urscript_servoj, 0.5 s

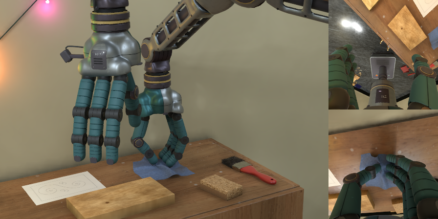R joints -2 70 -52 62 36 56 104, 814 -481 28, 0 1 -100, -80 -60 0, 16, tips 0 -22 230, 37 22 233, 0 22 233, -37 21 234. L joints -26 47 -12 79 -12 60 114, 757 -7 273, 0 0 -100, 0 -100 0, 202, tips 0 120 232, 37 -117 234, 0 -117 234, -37 -117 234. Torso joints 134. Camera 294 1078 677, 29 -91 -29, -95 -30 -3
servoj([-0.0316, 1.2241, -0.9066, 1.0789, 0.6289, 0.9754, 1.8234]) # right
rq_move(235) # right
set_thumb([0.000, -0.022, 0.230]) # right
set_index([0.037, 0.022, 0.233]) # right
set_middle([0.000, 0.022, 0.233]) # right
set_ring([-0.037, 0.021, 0.234]) # right
servoj([-0.4492, 0.8265, -0.2044, 1.3853, -0.2134, 1.0540, 1.9886]) # left
rq_move(0) # left
set_thumb([0.000, 0.120, 0.232]) # left
set_index([0.037, -0.117, 0.234]) # left
set_middle([0.000, -0.117, 0.234]) # left
set_ring([-0.037, -0.117, 0.234]) # left
set_torso([0.134])

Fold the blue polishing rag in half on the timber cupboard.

servoj([-0.0139, 1.1745, -0.8632, 1.1483, 0.6661, 0.9137, 1.7490]) # right
rq_move(230) # right
set_thumb([0.000, -0.025, 0.232]) # right
set_index([0.037, 0.023, 0.234]) # right
set_middle([0.000, 0.023, 0.234]) # right
set_ring([-0.037, 0.022, 0.234]) # right
servoj([-0.4503, 0.8264, -0.2045, 1.3857, -0.2137, 1.0540, 1.9896]) # left
